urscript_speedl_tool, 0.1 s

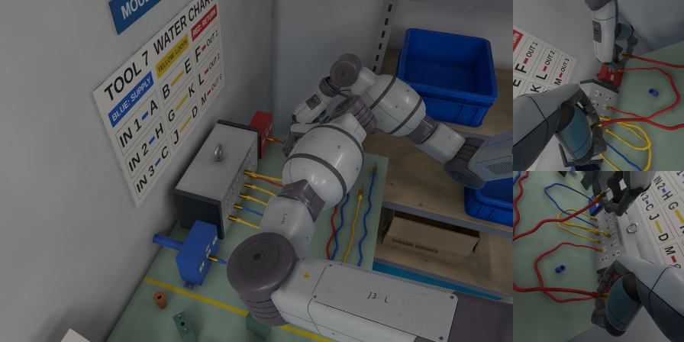R 156 832 970, -6 93 36, -86 14 -49, 1, tips 23 42 133, 28 71 135, 9 56 79. L 99 767 741, -35 91 -24, 56 -1 -83, 0, tips 26 -43 133, 27 -71 135, 9 -56 79. Base. Camera 961, 0 73 68, 100 0 0

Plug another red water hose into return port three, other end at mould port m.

speedl(in_tool([-0.048, 0.044, 0.074, 0.03, -0.07, -0.56]), a=5) # right
rq_move(255) # right
set_thumb([0.000, 0.000, 0.000]) # right
set_index([0.000, 0.000, 0.000]) # right
set_middle([0.000, 0.000, 0.000]) # right
speedl(in_tool([0.061, -0.090, 0.024, 0.00, -0.08, 0.12]), a=5) # left
rq_move(255) # left
set_thumb([0.000, 0.000, 0.000]) # left
set_index([0.000, 0.000, 0.000]) # left
set_middle([0.000, 0.000, 0.000]) # left
set_base([0.000, 0.000, 0.00])
